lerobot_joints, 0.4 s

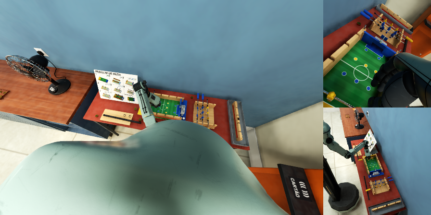R joints -39 21 78 -25 -110 117, 524 257 138, 2 18 -98, 12 -98 -18, 23, tips 19 35 149, 31 77 150, 8 77 150, -13 48 80. Torso joints 844. Base. Head 20 62. Camera 90 24 985, 44 16 -88, 34 -94 0
{"j1.pos": -39.4, "j2.pos": 21.0, "j3.pos": 77.5, "j4.pos": -25.2, "j5.pos": -109.9, "j6.pos": 117.2, "grip.pos": 20, "thumb_x.pos": 18.9, "thumb_y.pos": 34.9, "thumb_z.pos": 148.6, "index_x.pos": 30.5, "index_y.pos": 77.0, "index_z.pos": 149.9, "middle_x.pos": 8.0, "middle_y.pos": 76.8, "middle_z.pos": 150.0, "ring_x.pos": -13.4, "ring_y.pos": 48.4, "ring_z.pos": 79.6, "t1.pos": 843.5, "forward.pos": 0.0, "left.pos": 0.0, "turn_left.pos": 0.0, "pan.pos": 20.0, "tilt.pos": 62.1}

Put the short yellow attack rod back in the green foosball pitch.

{"j1.pos": -29.0, "j2.pos": 14.6, "j3.pos": 87.3, "j4.pos": -27.4, "j5.pos": -108.9, "j6.pos": 104.9, "grip.pos": 20, "thumb_x.pos": 19.0, "thumb_y.pos": 34.8, "thumb_z.pos": 148.6, "index_x.pos": 30.6, "index_y.pos": 77.5, "index_z.pos": 149.9, "middle_x.pos": 8.0, "middle_y.pos": 76.9, "middle_z.pos": 150.0, "ring_x.pos": -13.4, "ring_y.pos": 48.0, "ring_z.pos": 79.4, "t1.pos": 843.6, "forward.pos": 0.0, "left.pos": 0.0, "turn_left.pos": 0.0, "pan.pos": 20.0, "tilt.pos": 62.1}
